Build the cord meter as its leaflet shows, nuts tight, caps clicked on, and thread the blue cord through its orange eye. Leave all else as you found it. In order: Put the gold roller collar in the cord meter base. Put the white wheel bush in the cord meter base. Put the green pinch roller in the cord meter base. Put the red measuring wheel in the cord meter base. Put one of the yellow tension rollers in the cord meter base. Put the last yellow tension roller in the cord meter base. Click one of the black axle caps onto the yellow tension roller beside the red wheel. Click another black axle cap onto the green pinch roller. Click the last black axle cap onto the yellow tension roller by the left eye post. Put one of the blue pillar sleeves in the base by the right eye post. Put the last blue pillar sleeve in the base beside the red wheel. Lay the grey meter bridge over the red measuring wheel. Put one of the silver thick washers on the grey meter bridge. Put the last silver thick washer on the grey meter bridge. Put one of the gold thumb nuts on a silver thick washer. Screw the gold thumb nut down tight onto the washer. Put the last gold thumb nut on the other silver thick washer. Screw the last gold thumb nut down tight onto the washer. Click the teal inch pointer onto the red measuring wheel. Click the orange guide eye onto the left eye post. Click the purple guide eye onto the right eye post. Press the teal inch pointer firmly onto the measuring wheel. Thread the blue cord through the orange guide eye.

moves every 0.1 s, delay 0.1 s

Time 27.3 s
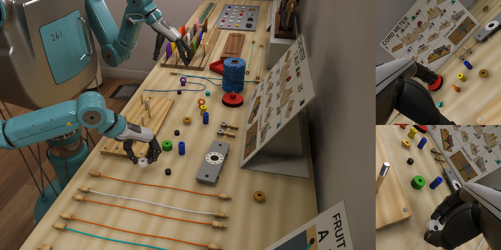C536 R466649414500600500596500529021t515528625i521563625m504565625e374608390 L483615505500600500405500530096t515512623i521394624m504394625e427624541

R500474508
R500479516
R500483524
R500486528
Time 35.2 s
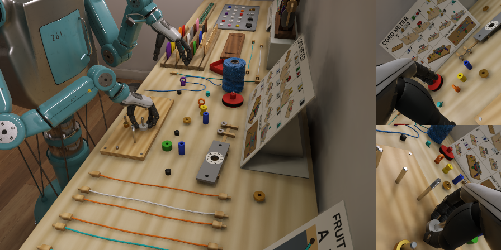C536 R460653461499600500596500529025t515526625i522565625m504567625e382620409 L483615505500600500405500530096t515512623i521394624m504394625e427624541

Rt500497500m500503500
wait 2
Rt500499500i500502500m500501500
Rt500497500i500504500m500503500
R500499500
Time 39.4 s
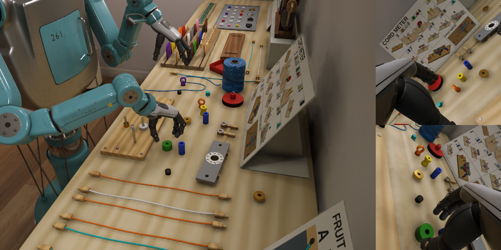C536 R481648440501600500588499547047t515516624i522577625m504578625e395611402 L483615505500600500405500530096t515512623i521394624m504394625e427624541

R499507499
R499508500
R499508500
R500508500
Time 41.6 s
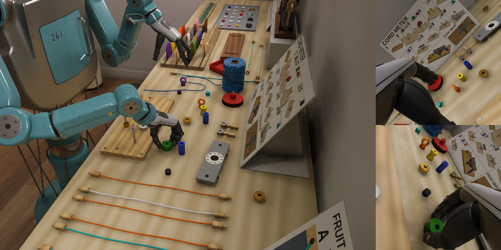C536 R481656440501600500588499547025t516525625i521565626m504566626e393613403 L483615505500600500405500530096t515512623i521394624m504394625e427624541

Rt500510497i500496498m500497498
Rt501514496i500495498m500496498
Rt501511498i500496499
Rt501509498i500495499
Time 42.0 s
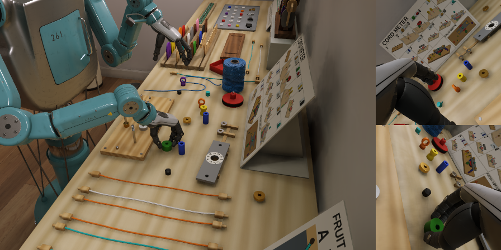C536 R481656440501600500588499547023t515527624i521564625m504566625e393613403 L483615505500600500405500530096t515512623i521394624m504394625e427624541

hold
hold
hold
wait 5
R500495500
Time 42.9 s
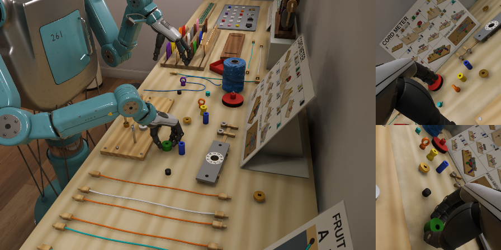C536 R481656440501600500588499547023t515527624i522564625m504566625e393613403 L483615505500600500405500530096t515512623i521394624m504394625e427624541

R499488500
R499480500
R500475500
R500470500
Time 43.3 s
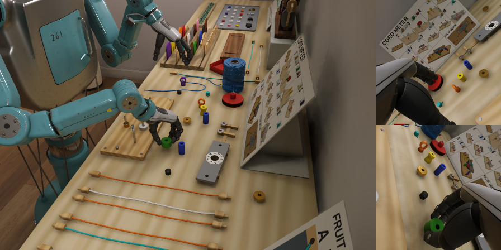C536 R481651440501600500588499547023t515527624i522564625m504566625e393612402 L483615505500600500405500530096t515512623i521394624m504394625e427624541

R499468501
R493471506
R487475511
R481480515
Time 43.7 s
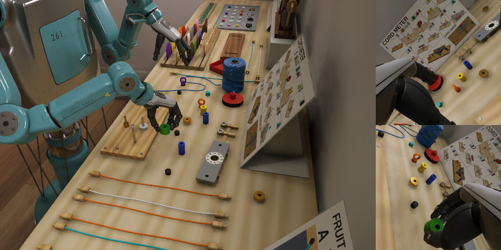C536 R480638441501600500588499547023t515527624i522564625m504566625e396609400 L483615505500600500405500530096t515512623i521394624m504394625e427624541

R477483517t501510497i499494498
R475489518t501512497i499493498m501495498
R474495520t502513497i499492498m501494498
R473499520
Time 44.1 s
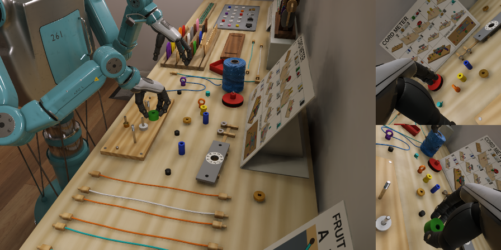C536 R470631448501600500588499547023t515527624i521564625m504566625e393610399 L483615505500600500405500530096t515512623i521394624m504394625e427624541

R473500520
R472501520t501513497
R472501521
R473501520
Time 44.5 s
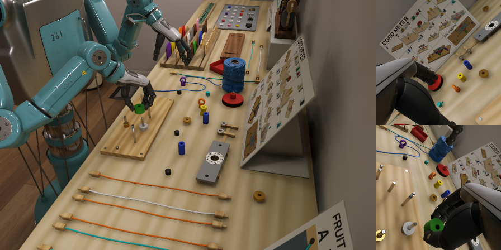C536 R458631456501600500588499547022t516527624i521563625m504566625e388613400 L483615505500600500405500530096t515512623i521394624m504394625e427624541

R475503519
R480509514
R487514508t501511497i500494498m500496499
R492514504t501510498i500495498
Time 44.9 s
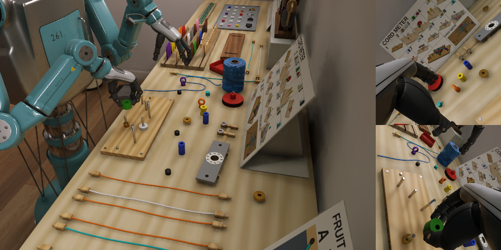C536 R448633463501600500588499547022t516527624i521563625m504566625e383616403 L483615506500600500405500530096t515512623i521394624m504394625e427624541

R495511502t501509498
R498506501
Ri499495499
hold
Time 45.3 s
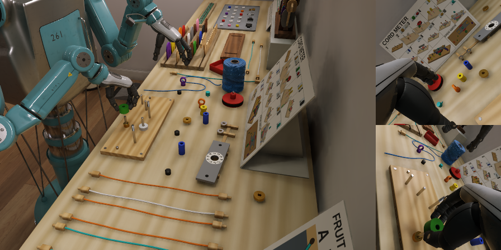C536 R445637465501600500588499547023t516527624i521563625m504566625e380617403 L483615505500600500405500530096t515512623i521394624m504394625e427624541

hold
R501501499
R501503499
R500505500
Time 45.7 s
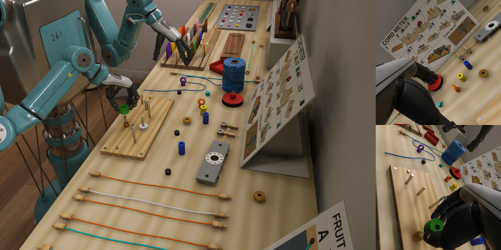C536 R445637465501600500588499547023t516527624i521564625m504566625e380617403 L483615505500600500405500530096t515512623i521394624m504394625e427624541

R500506500
R500506500
R500506500
R500505500
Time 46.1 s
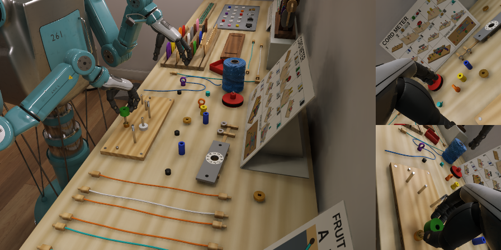C536 R446640464501600500588499547023t516527624i521564625m504566625e378618403 L483615505500600500405500530096t515512623i521394624m504394625e427624541

R501503500
R500502500
R500502500
R500502500
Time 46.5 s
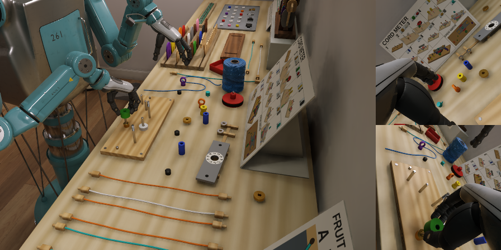C536 R446641464501600500588499547023t516527624i521564625m504566625e378618403 L483615505500600500405500530096t515512623i521394624m504394625e427624541

R500502500
R500502500
R500502500
R501503500
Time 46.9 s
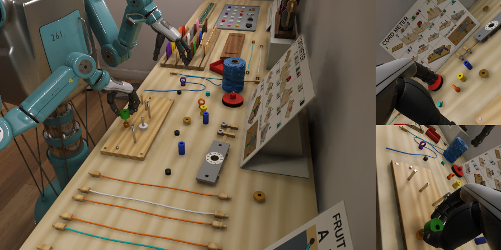C536 R446642464501600500588499547023t516527624i521564625m504566625e377618403 L483615505500600500405500530096t515512623i521394624m504394625e427624541

hold
R501502500t499509498
R500502500
R500503500
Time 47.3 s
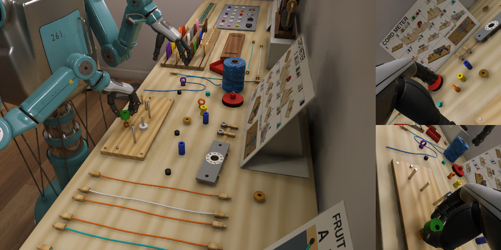C536 R446643464500600500588500547023t516527624i521563625m504566625e377618403 L483615505500600500405500530096t515512623i521394624m504394625e427624541

R500504500
R500505500
R500505500
R500505500
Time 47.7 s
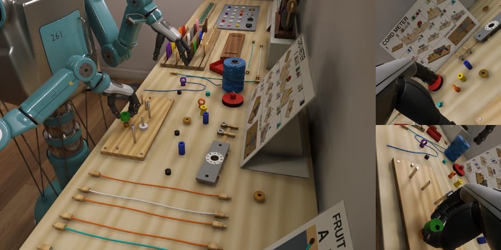C536 R446645464501600500588499547023t516526624i521563625m504566625e376618403 L483615505500600500405500530096t515512623i521394624m504394625e427624541

R501505499
R501506499
R500506499
R500498500t500512497i500494498
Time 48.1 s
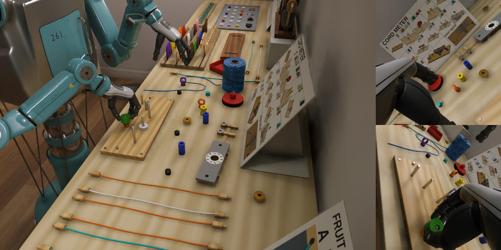C536 R446647464501600500588499547023t516526624i521563625m504566625e375618403 L483615506500600500405500530096t515512623i521394624m504394625e427624541

hold
R501497500
hold
hold
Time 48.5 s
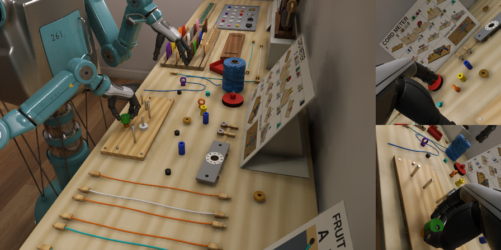C536 R446646464501600500588499547023t515527624i521563625m504566625e375618403 L483615505500600500405500530096t515512623i521394624m504394625e427624541

hold
Rt501514496i499494498m500495498
R500502500
R500503500
R500504500
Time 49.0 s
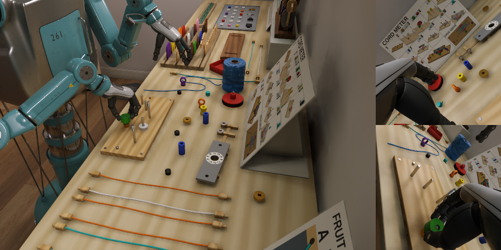C536 R446647464501600500588499547022t516527624i521563625m504565625e375619403 L483615505500600500405500530096t515512623i521394624m504394625e427624541

R500504500t500509498i500496499m501497499
hold
R501502500
Rm500496499
